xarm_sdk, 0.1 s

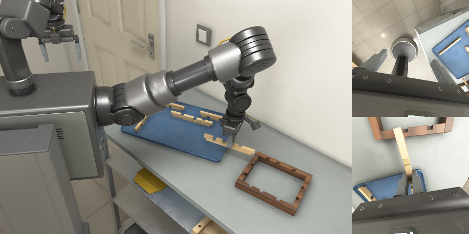R 164 -631 93, 0 0 -100, -82 57 0, 11. L 457 -22 340, 0 0 -100, 0 -100 0, 110. Base. Camera -700 -297 938, 77 -11 -62, -13 -99 1
right.set_servo_cartesian([164.4, -630.6, 92.6, 179.8, 0.0, -124.5])
right.set_gripper_position(83)
left.set_servo_cartesian([456.7, -22.0, 339.9, -180.0, 0.1, 0.0])
left.set_gripper_position(850)
base.move(0.0, 0.0, 0.0)

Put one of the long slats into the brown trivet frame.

right.set_servo_cartesian([135.5, -661.2, 93.4, 179.8, 0.1, -126.5])
right.set_gripper_position(0)
left.set_servo_cartesian([456.9, -21.7, 339.9, -180.0, 0.0, 0.0])
